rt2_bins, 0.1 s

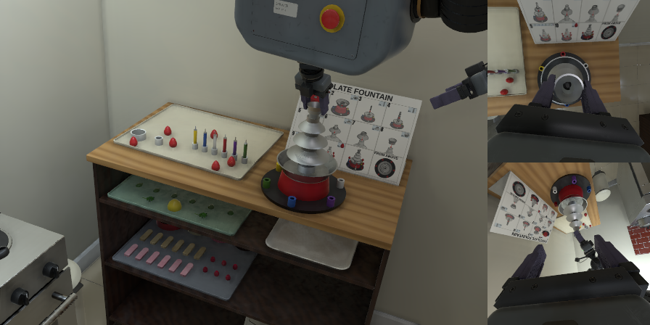R 377 -182 429, 7 76 -64, -100 9 -1, 94. L 380 170 295, 42 -1 -91, -3 -100 0, 51. Base. Camera -896 -429 861, 73 48 -49, 58 -81 7

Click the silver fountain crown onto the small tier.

0 128 128 128 128 128 128 0 128 128 128 128 128 128 145 128 128 128
